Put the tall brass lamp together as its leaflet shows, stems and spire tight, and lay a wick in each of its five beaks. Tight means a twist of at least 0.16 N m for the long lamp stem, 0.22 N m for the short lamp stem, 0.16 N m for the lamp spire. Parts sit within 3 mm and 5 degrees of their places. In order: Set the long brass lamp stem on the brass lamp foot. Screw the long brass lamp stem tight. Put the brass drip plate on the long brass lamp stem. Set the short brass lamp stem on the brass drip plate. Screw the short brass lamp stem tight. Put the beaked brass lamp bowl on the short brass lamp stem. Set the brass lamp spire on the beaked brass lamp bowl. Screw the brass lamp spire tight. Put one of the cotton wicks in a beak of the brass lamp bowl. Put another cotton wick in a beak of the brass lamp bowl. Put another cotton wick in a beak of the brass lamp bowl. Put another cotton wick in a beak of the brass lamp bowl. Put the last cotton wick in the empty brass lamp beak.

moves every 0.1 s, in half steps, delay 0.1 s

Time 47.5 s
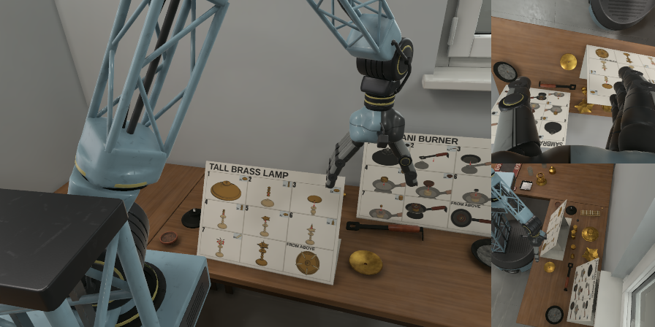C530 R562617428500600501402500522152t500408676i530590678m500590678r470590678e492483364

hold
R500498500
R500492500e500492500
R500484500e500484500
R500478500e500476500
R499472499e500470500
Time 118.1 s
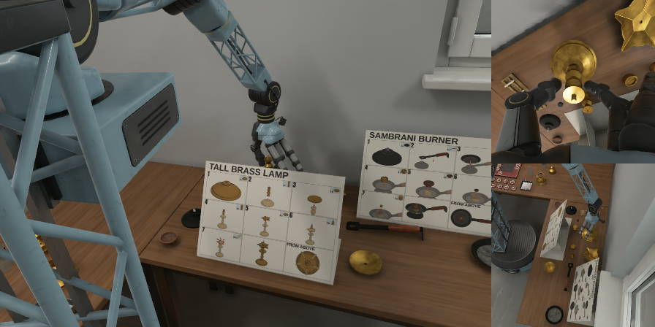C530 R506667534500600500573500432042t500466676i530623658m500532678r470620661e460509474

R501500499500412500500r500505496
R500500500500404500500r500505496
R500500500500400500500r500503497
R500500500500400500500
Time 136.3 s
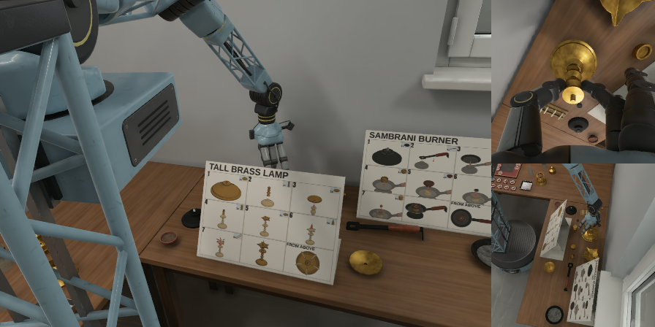C530 R506668533499600500530500405027t500474676i530599675m500524678r470595676e456512475

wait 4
Rt500504499m500494499
Rt500499500m500499500
R500496500m500501500
Rt500499500
Rt500499500m500500499
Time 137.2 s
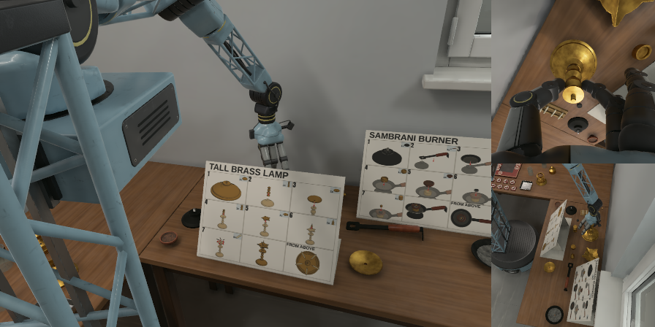C530 R506667533499600500530500405030t500473676i530599675m500526679r470595676e456512475

Rt500499500m500501499
Rt500495500i500502499m500504500r500502499
Rt500494500i500513492m500506500r500515492
Ri500519488m500504500r500517491
Ri500518487r500516490
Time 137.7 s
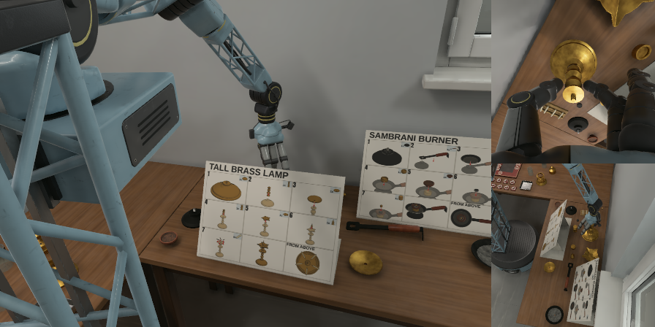C530 R506667533499600500530500405040t500468676i530607671m500531678r470603672e456512475

Ri500511491r500515489
Ri500507494r500512490
R500500500500496500500i500505496r500509493
R500500500500490500500
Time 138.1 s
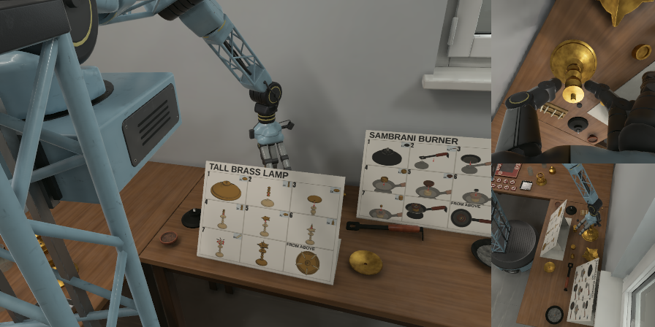C530 R506667533499600500530500405042t500466676i530622659m500532678r470621659e456512475

R500502500500480500500i500501499
R500500500500474500500
R500500500500460500500
R500500500501442499500i500501499
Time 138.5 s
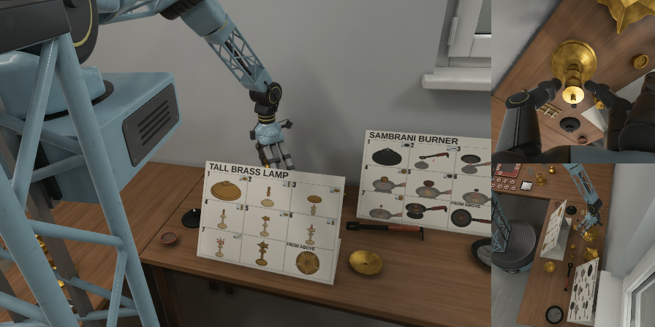C530 R506668533499600500545500411042t500466676i530624658m500532678r470624657e457511475

R501500499501424499500
R500500500500412500500
R500500500499406499500
R500498500499402499500
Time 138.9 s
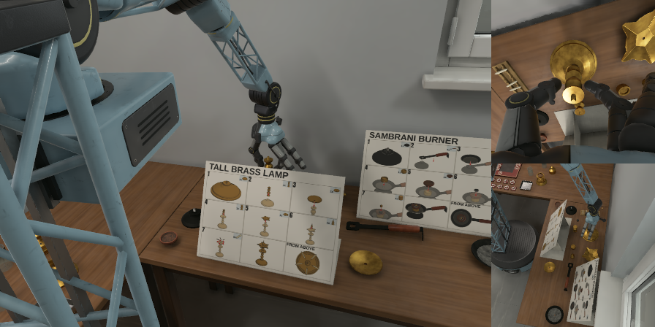C530 R506668534500600500587500451042t500466676i530625657m500532678r470624657e462509474

R499498499500402500500
R501498499500402500500
R501500499499400501500
R500502500499398501500
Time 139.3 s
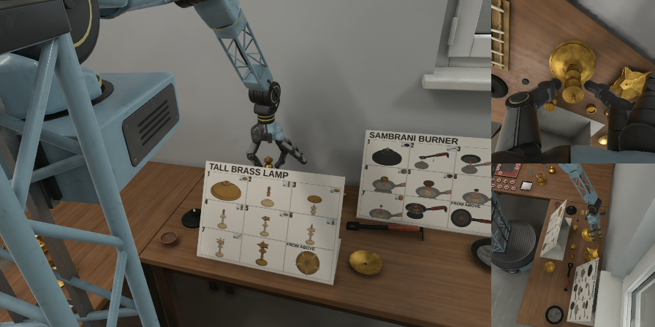C530 R506667534501600500598499522042t500466676i530625657m500532678r470624657e469507472

R499502499500398500500
R499500499500398500500
R500498500500396500500
R500498500500394500500
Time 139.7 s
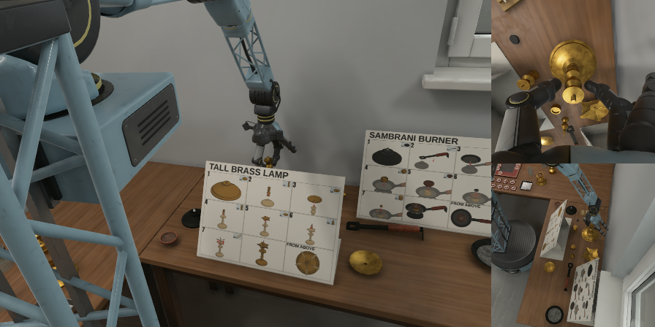C530 R506668533501600500555499583042t500466676i530625657m500532678r470624657e477506470

R500500500500394500500
R500500500500396500500
R501500501500398500500
R503500500500398500500
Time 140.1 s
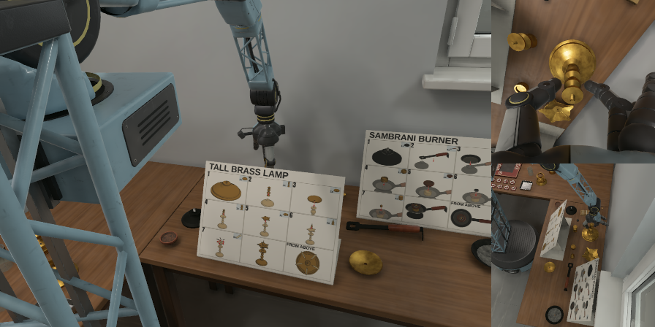C530 R506668534501600501480499598042t500466676i530625657m500532678r470624657e485506466

R501500499499398501500
R499500499499398501500
R500500500500400500500
R500500500501400499500
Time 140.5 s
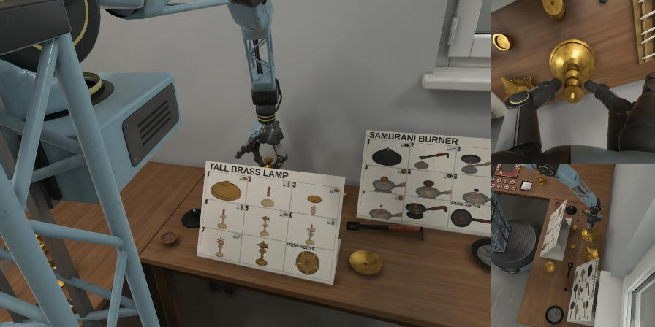C530 R506668534500600501418500557042t500466676i530625657m500532678r470624657e493508463

R500500500500402500500
R501500499500404500500
R500500500500406500500
R499500499500410500500
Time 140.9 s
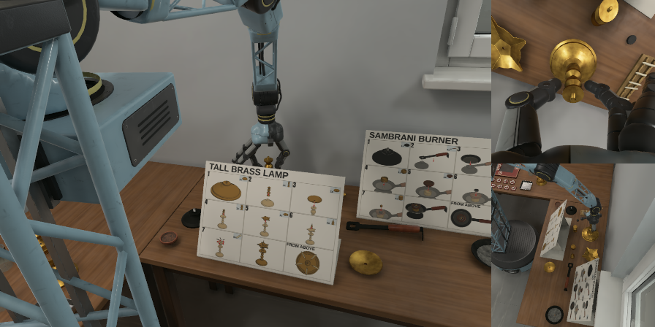C530 R506668534500600501401500488042t500466676i530625657m500532678r470624657e499510459

R499500499500416500500
R501500499500426500500
R500498500500444500500
R501498501500464500500
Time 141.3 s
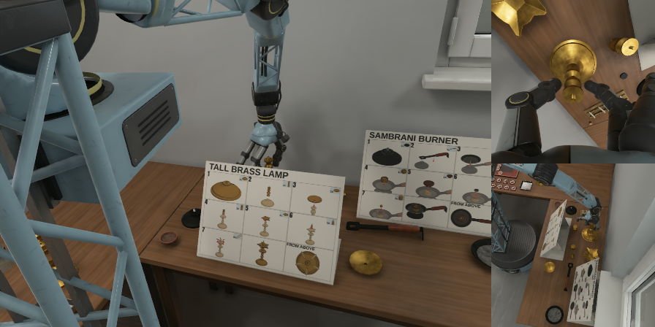C530 R506668533500600500424500435042t500466676i530625657m500532678r470624657e504512456

R501500501500484500500
hold
R499500501500500500500
hold
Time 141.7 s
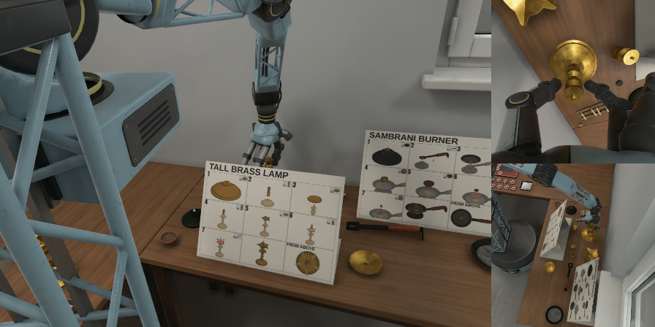C530 R506668534500600500432500427042t500466676i530625657m500532678r470624657e505513455

hold
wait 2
R499502499
hold
hold
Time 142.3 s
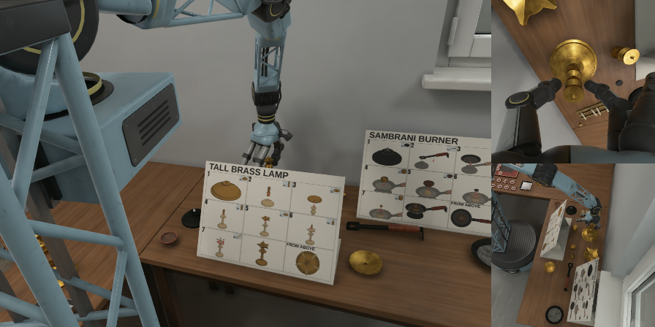C530 R506668534500600500432500427042t500466676i530625657m500532678r470624657e505513455

hold
Rt500503500m500498500
Rt500506500m500495500
hold
Rt500506500m500495500
Rt500506500m500495500
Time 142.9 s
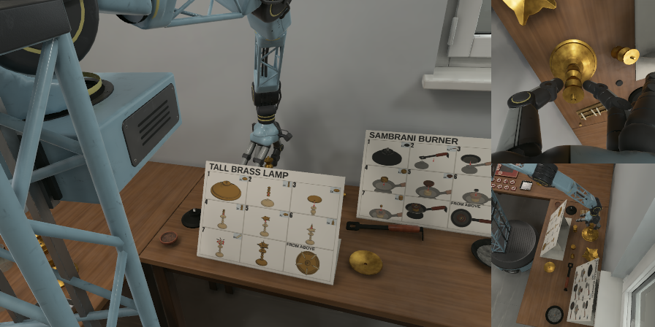C530 R506668534500600500432500427034t500471676i530625657m500528678r470624657e505513455

Rt500506500m500495500
Rt500502499m500498499
Rt500504498i500497503m500494498r500497502
Rt500507497i500493506m500489496r500493506
Rt500508497i500493506m500488496r500492506
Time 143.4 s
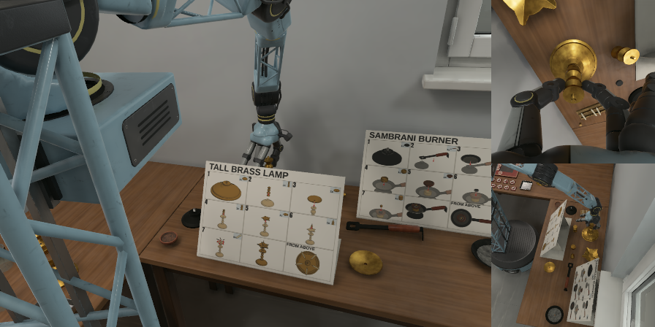C530 R506668534500600500432500427028t500474676i530624657m500525678r470623658e505513455

Rt500508497i500492506r500492506
R500500500500502500500i500492506r500492506
R500500500500514500500i500492506r500492505
R501498499500528500500i500492505r500492505
